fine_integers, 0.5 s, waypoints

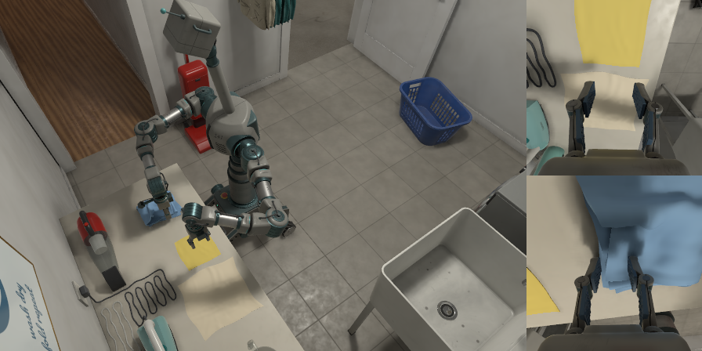R 481 133 791, -1 0 -100, -15 -99 0, 38. L 432 422 924, 0 -1 -100, -100 -1 0, 54. Base. Camera 596 1156 2310, -32 -51 -80, -85 53 0
48098,13332,79111,31299,-2304,-126,3829,43216,42226,92417,22256,-22142,93,5433,0,0,0

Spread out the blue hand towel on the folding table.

47870,11937,79200,31325,-2306,-106,506,43224,42207,92424,22258,-22113,74,5435,53,16,4
